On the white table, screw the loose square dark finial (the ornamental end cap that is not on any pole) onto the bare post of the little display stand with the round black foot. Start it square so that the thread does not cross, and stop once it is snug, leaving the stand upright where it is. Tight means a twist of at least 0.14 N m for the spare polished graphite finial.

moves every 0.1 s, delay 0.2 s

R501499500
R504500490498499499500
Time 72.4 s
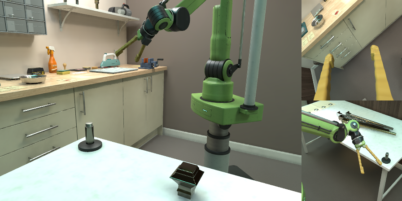C513 R472511520443564551579527555096e605404570

R508503476496498497500
R513506462493496495500
R515508452491495494500
R516508448489494493500
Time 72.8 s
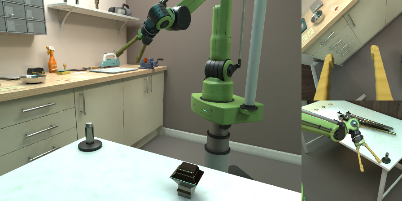C513 R476513509444570544578527556096e604404569

R516509446488493492500
R517510446487493491500
R518510445486492491500
R516510445486491491500
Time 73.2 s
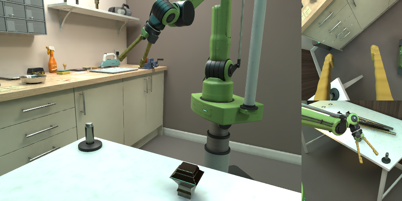C513 R483518486449582527576527559096e602404566

R517510446485491491500
R517511445485491491500
R517511446485490492500
R517510445486490493500
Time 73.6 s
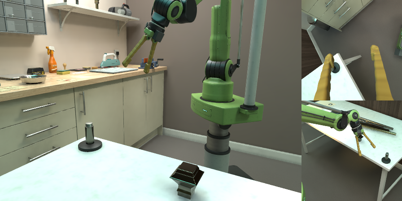C513 R488522466457590507572530562096e599405562

R517510445486490493500
R517511445486490494500
R517512446487491495500
R517512446488491495500
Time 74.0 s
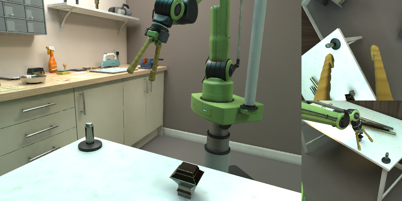C513 R495527443466593485567535566096e596406556

R516512446489491496500
R516512447491491497500
R517512447493492498500
R516513447495492499500
